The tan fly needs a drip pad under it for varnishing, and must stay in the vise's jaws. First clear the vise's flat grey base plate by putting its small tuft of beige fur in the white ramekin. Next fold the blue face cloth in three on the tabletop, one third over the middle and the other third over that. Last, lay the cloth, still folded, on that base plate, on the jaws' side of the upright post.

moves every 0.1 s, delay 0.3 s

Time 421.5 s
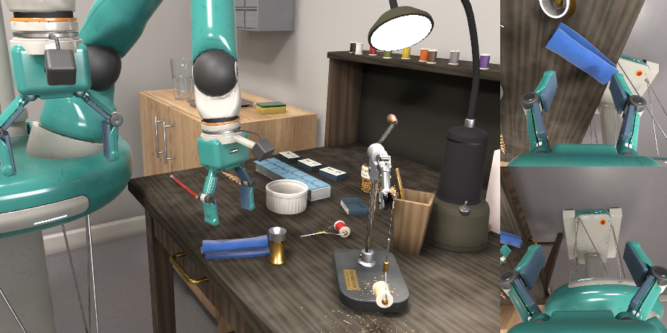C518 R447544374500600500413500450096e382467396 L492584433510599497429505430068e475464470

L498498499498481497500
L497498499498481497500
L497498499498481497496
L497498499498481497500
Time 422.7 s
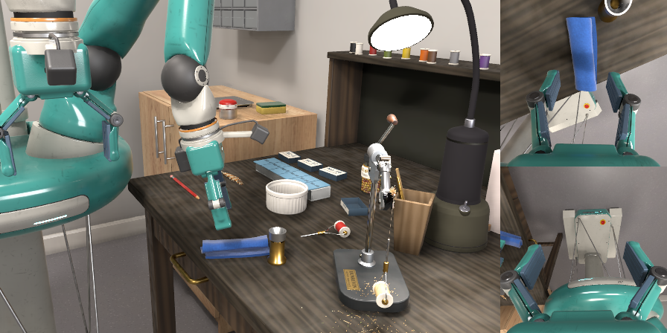C518 R447544374500600500413500450096e382467396 L488583431525597504511501401060e473464463

hold
L500498500500501500495
hold
hold
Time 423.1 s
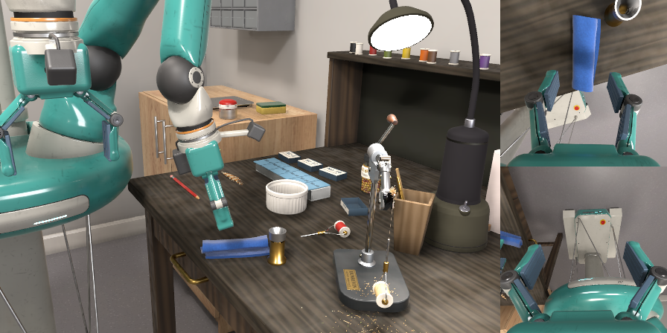C518 R447544374500600500413500450096e382467396 L488584431526597504518500402063e473464462

L502511500500501501504
L505523500500503501500
L508529500
L508527500
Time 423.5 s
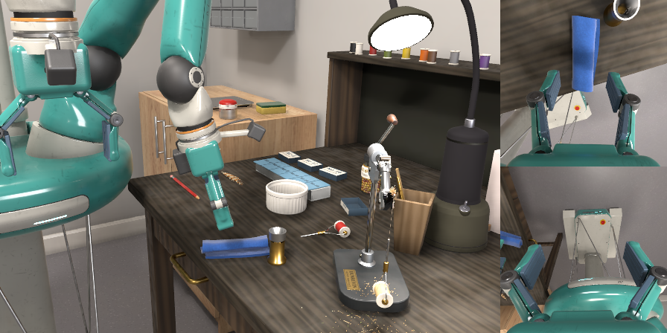C518 R447544374500600500413500450096e382467396 L488584431526597504517500401058e473464462

L505520501
L503511502500500499486
L502503501
L501499500500500500476
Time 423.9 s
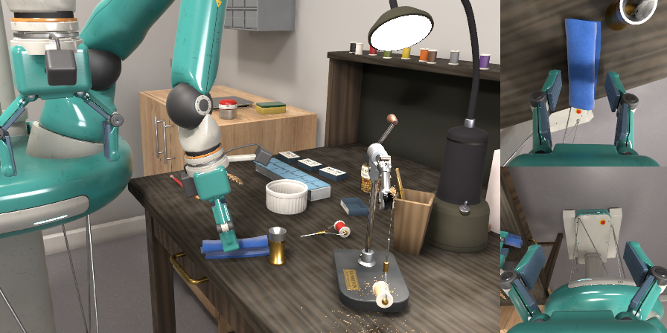C518 R447544374500600500413500450096e382467396 L491595430525597504514500401056e480472457

L500498501
hold
L500498501500500500490
L500498501500500500490
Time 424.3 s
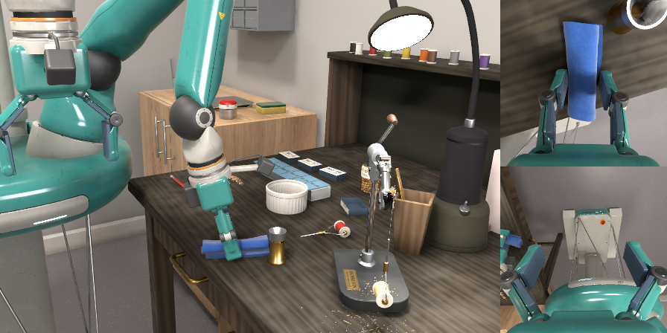C518 R447544374500600500413500450096e382467396 L492598430525597504514500401037e482475456

L500498501500500500490
hold
L499498500500500500493
hold
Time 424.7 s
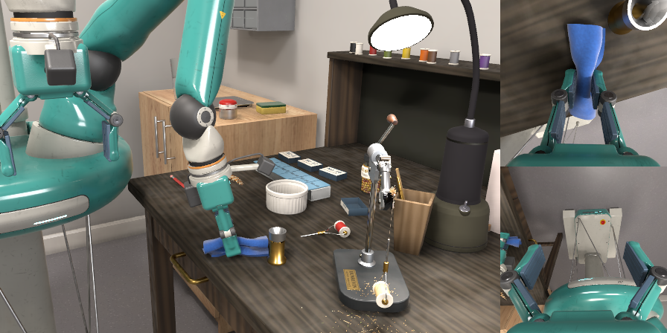C518 R447544374500600500413500450096e382467396 L492598431525597504514500401017e481475456

L500498500
hold
hold
hold
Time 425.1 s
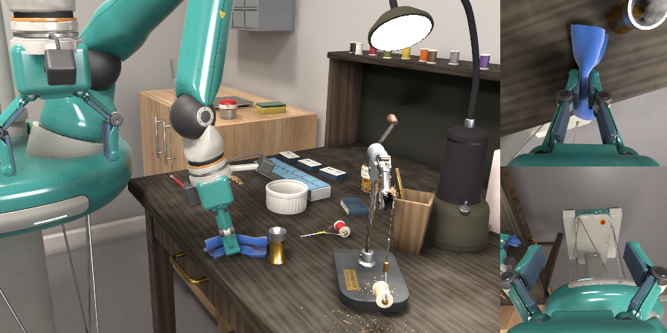C518 R447544374500600500413500450096e382467396 L492598431525597504514500401009e481475456

L500495500
L500491500
L499483501
L499473501
L500466500
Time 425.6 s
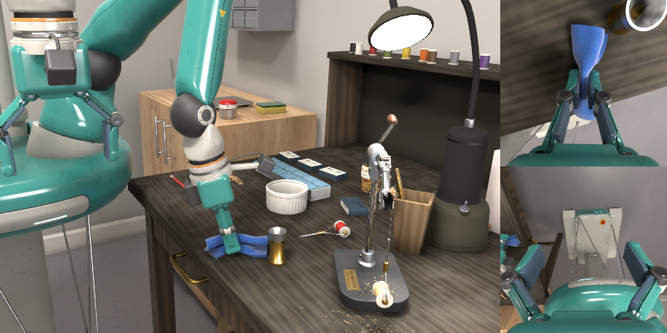C518 R447544374500600500413500450096e382467396 L492596431525597504515500401009e481474457

L500466500
L500475500
L500488500
L500496500
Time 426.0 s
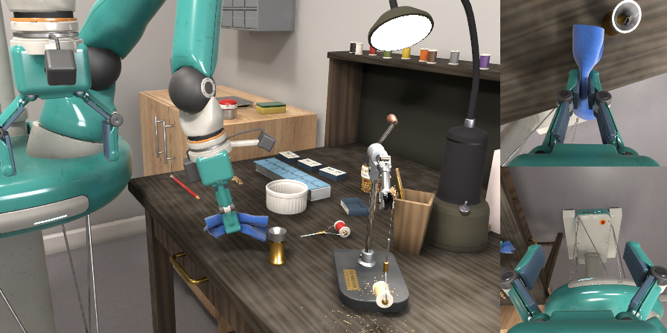C518 R447544374500600500413500450096e382467396 L492584431525597503514500401009e474465464

hold
hold
L503493496
L507487491500501498500
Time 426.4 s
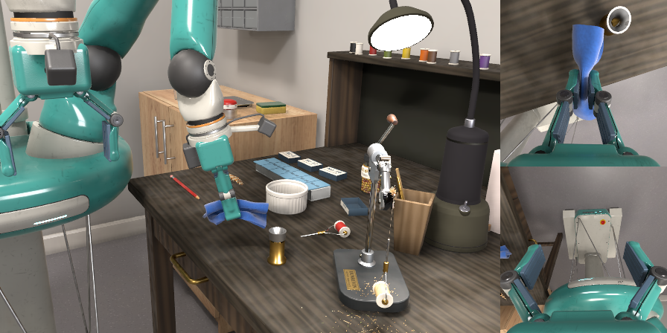C518 R447544374500600500413500450096e382467396 L492581431525597504514500401009e473463465

L514485483500504494500
L519487477501506490500
L522491473501507487500
L522495472500508485500
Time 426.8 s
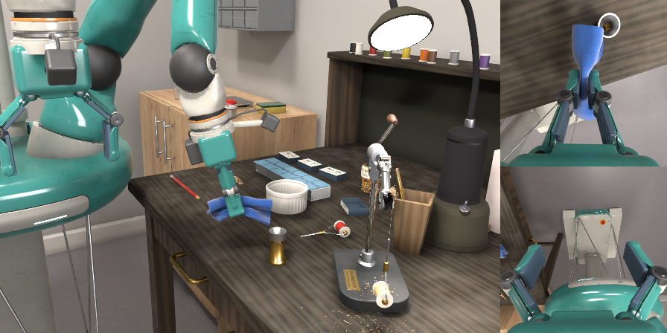C518 R447544374500600500413500450096e382467396 L495578427528596503512500401009e471462465

L522498472500508485500
L522500472500507486500
L525502473500507488500
L528505475500506489500
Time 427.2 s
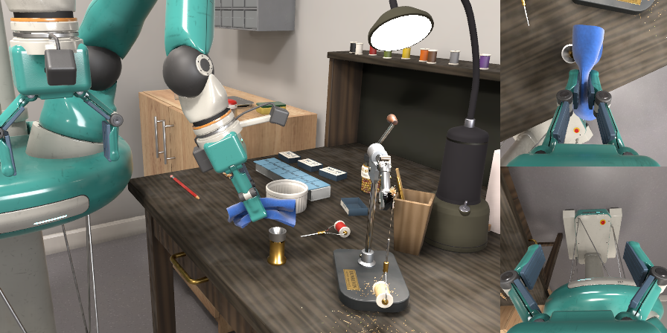C518 R447544374500600500413500450096e382467396 L505576415547588500501500400009e472466456

L534508480500504492500
L539510484499503495500
L542511488499502497500
L542512491
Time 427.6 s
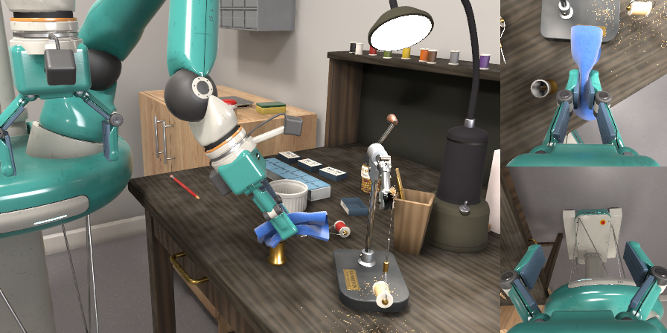C518 R447544374500600500413500450096e381467396 L517579404560580497494501400009e476473448

L542512493500501499500
L540512494500501501500
L528514497501501506500
L514515499501500512500
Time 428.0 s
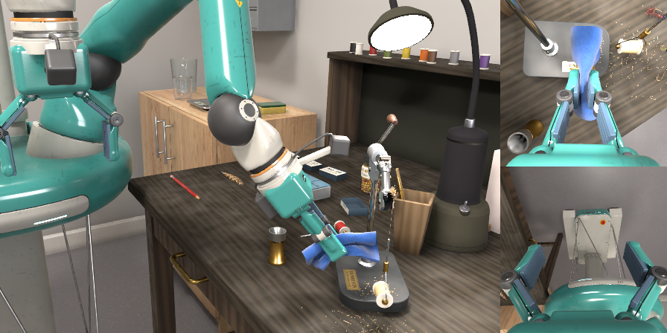C518 R447544374500600500413500450096e381467396 L535584400562579496492501400009e483483446

L504513500500500514500
L500509500500501512500
L498505500500501507500
L499500500
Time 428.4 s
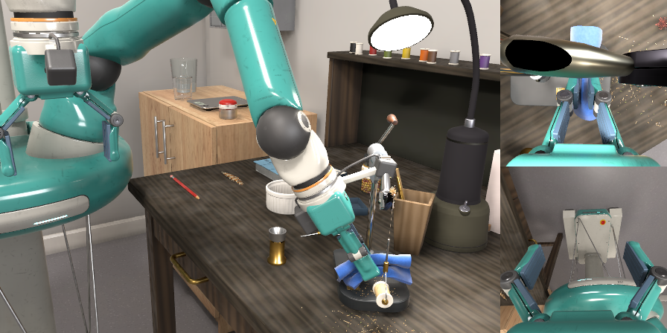C518 R447544374500600500413500450096e381467396 L543591398550587497492501400009e487491445

hold
hold
L500498501500500500515
hold
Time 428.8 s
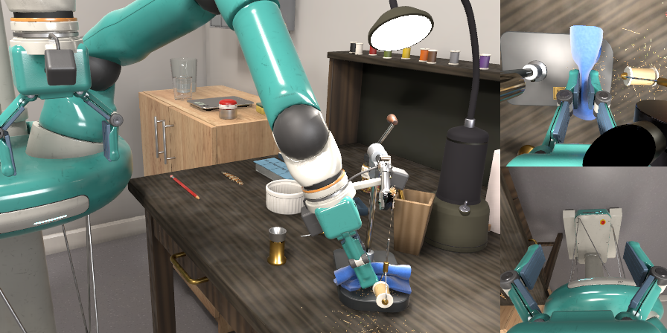C518 R447544374500600500413500450096e382467396 L542592398544590497492500400009e488492446

hold
L500499500
L500499500500500500514
hold
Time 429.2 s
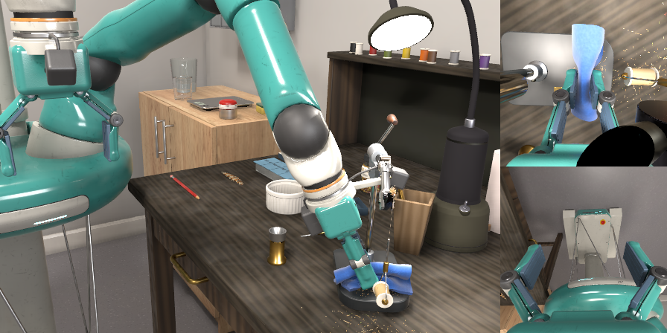C518 R447544374500600500413500450096e382467396 L542592398544590497492500400024e488492446

hold
hold
L500498501500500500518
hold
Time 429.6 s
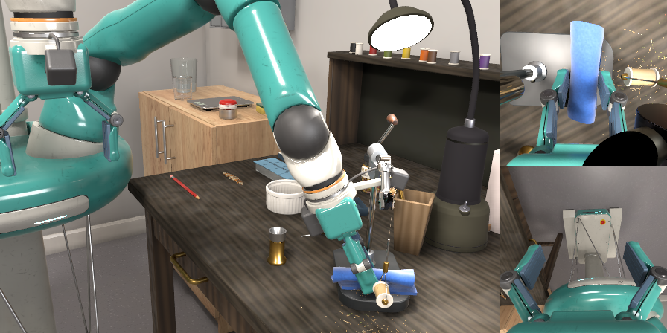C518 R447544374500600500413500450096e382467396 L543593398544590497492500400038e488492445

hold
hold
hold
hold
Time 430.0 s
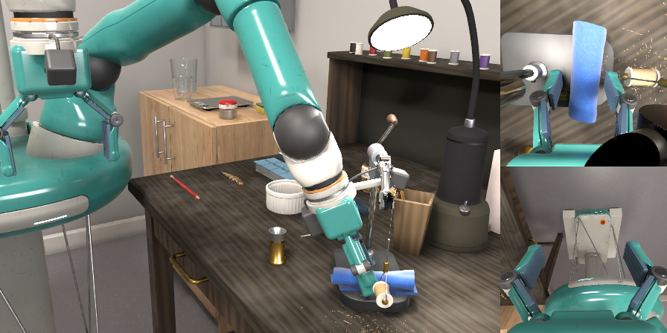C518 R447544374500600500413500450096e382467396 L543593398544590497492501400056e488492445

L499498500
L496493500
L492487501
L487479502
L481474502500500500506
L472474503
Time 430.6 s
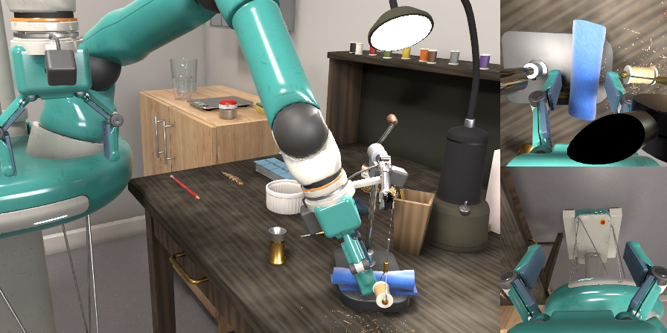C518 R447544374500600500413500450096e382467396 L542591398544590497492500400056e488491446

L464477504500500500512
L459481504
L460484504500500501509
L469488503
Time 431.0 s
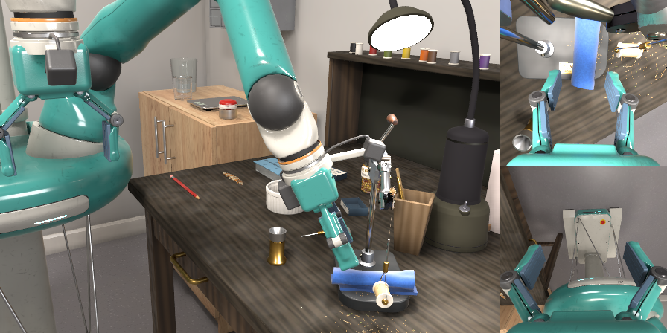C518 R447544374500600500413500450096e382467396 L532582399544590497492500400058e483482448

L480492502
L490496501
hold
hold
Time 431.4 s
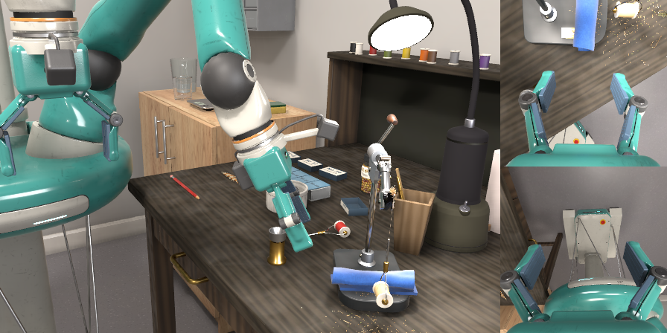C518 R447544374500600500413500450096e382467396 L517576400544590496491500400070e476472451

hold
hold
hold
hold
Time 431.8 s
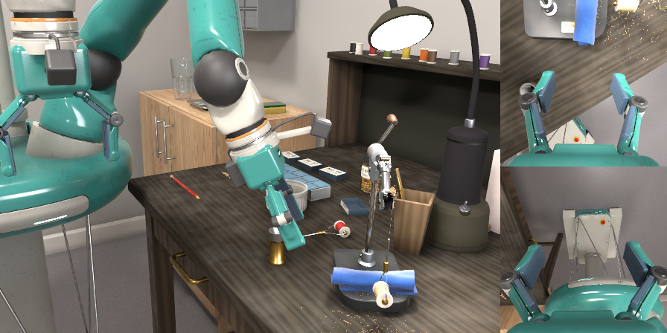C518 R447544374500600500413500450096e382467396 L516576400544590496491500400070e475472451

hold
hold
hold
hold
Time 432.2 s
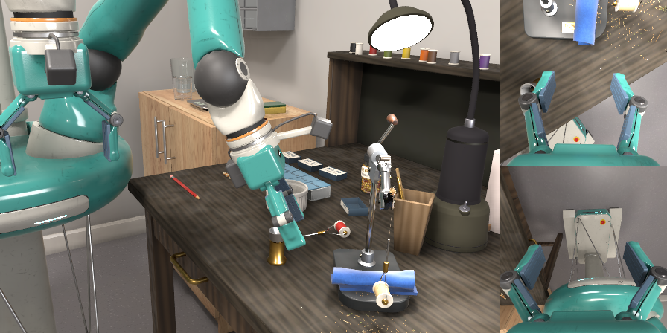C518 R447544374500600500413500450096e382467396 L516576400544590496492500400070e475472451

hold
hold
hold
hold
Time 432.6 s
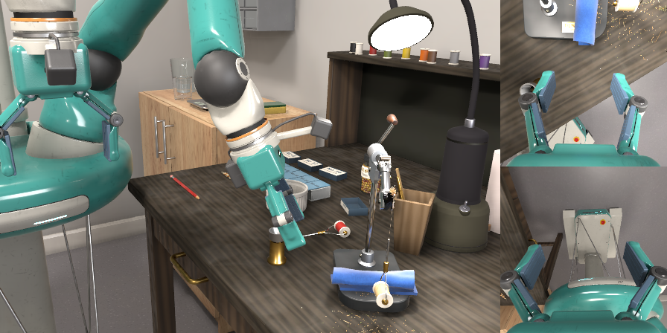C518 R447544374500600500413500450096e382467396 L516576400544590496492500400070e475472451

done
